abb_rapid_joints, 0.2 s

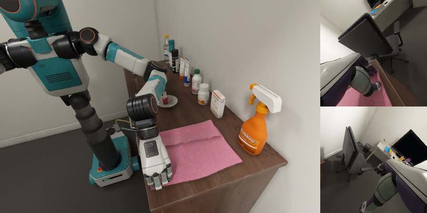R joints 94 10 -52 86 48 -112 55, 584 17 334, 0 0 -100, 100 0 0, 93, tips 15 -10 122, 21 103 119, 4 105 123, -13 105 119, -28 102 98. L joints 48 51 -40 90 49 -65 24, 622 327 17, 1 0 -100, -100 5 -1, 25, tips 15 -27 122, 21 -67 123, 4 -67 123, -12 -66 119, -28 -69 108. Torso joints 370. Camera 864 332 459, -79 15 -60, 26 96 -11
T_ROB_R: MoveAbsJ [94.2,10.1,-52.1,86.5,48.3,-111.6,55.4], vmax, fine, tool0;
T_ROB_R: g_MoveTo 93.1;
T_ROB_R: Set_thumb [14.8,-9.7,122.0];
T_ROB_R: Set_index [21.3,103.4,119.1];
T_ROB_R: Set_middle [3.9,105.1,122.9];
T_ROB_R: Set_ring [-12.6,105.4,119.5];
T_ROB_R: Set_little [-28.4,101.5,98.4];
T_ROB_L: MoveAbsJ [48.3,51.5,-40.1,90.4,48.9,-65.1,23.5], vmax, fine, tool0;
T_ROB_L: g_MoveTo 25.1;
T_ROB_L: Set_thumb [14.6,-26.9,122.0];
T_ROB_L: Set_index [20.8,-66.5,123.1];
T_ROB_L: Set_middle [4.4,-67.4,122.6];
T_ROB_L: Set_ring [-12.3,-65.9,119.5];
T_ROB_L: Set_little [-27.8,-69.5,107.8];
Set_torso [370.2];

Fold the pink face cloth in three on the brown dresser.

T_ROB_R: MoveAbsJ [94.2,10.1,-52.2,86.3,48.3,-111.5,55.3], vmax, fine, tool0;
T_ROB_L: MoveAbsJ [48.0,51.4,-40.2,90.4,48.6,-64.8,23.7], vmax, fine, tool0;
T_ROB_L: g_MoveTo 16.5;
T_ROB_L: Set_thumb [15.5,-31.0,122.0];
T_ROB_L: Set_index [20.8,-60.5,122.1];
T_ROB_L: Set_middle [4.4,-63.4,122.6];
T_ROB_L: Set_ring [-12.3,-60.9,119.5];
T_ROB_L: Set_little [-27.8,-64.5,107.8];
